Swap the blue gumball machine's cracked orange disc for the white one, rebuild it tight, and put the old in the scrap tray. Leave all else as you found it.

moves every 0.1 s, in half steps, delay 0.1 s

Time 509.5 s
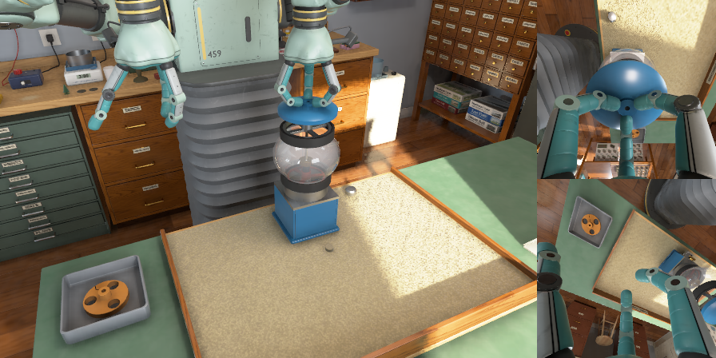C534 R454568400500600500593500537083t500399637i520512646m480511646e390523426 L518579432500600500579500438022t500520632i516491631m484491631e574519475

hold
hold
L501496504
L503496506
hold
hold
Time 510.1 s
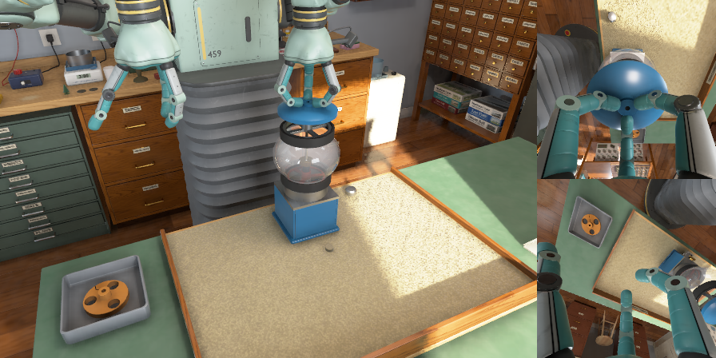C534 R454568400500600500593500537083t500399637i520512646m480511646e390523426 L518579432500600500579500438022t500520632i515491632m483491631e574519475

hold
hold
L501502501
L501508499
L501514499
L500518500
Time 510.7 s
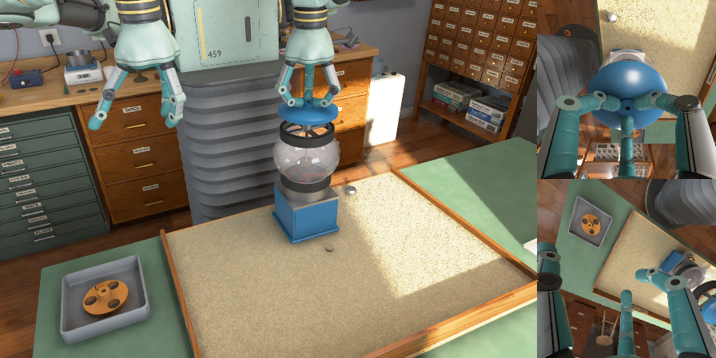C534 R454568400500600500593500537083t500399637i520512646m480511646e390523426 L518579432500600500579500438022t500520632i515491632m483491631e574519475

L499516501t500491494i490506493m511507492
L499516501
hold
L500508503
hold
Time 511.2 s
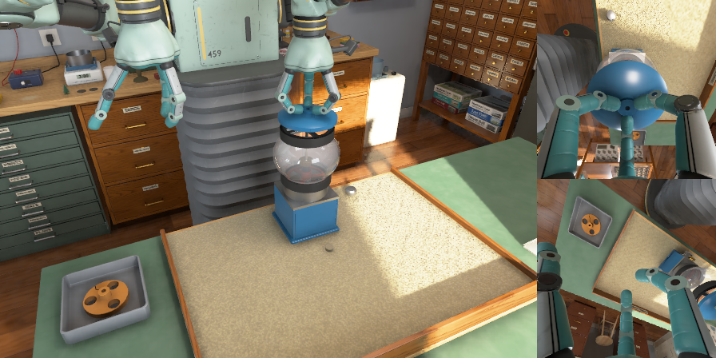C534 R454568400500600500593500537083t500399637i520512646m480511646e390523426 L518583432500600500579500438022t500520632i515491632m483491631e574522474

hold
hold
L501502504t500492495m511506493
L500510503
L500516503i491506494m510505494
L500516503t500493495i492506494m509505494
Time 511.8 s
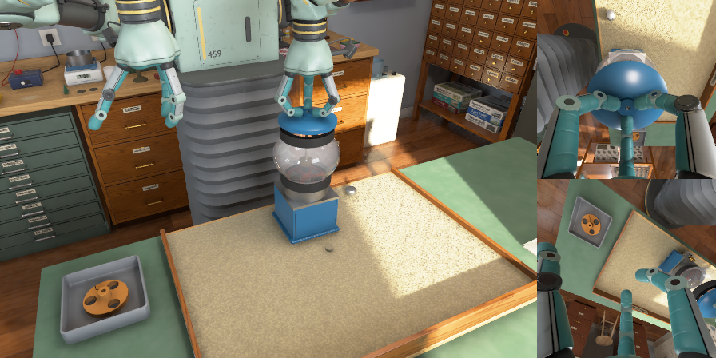C534 R454568400500600500593500537083t500399637i520512646m480511646e390523426 L518584432500600500579500438022t500520632i515491632m484491631e574522474

hold
L501504504
hold
hold
hold
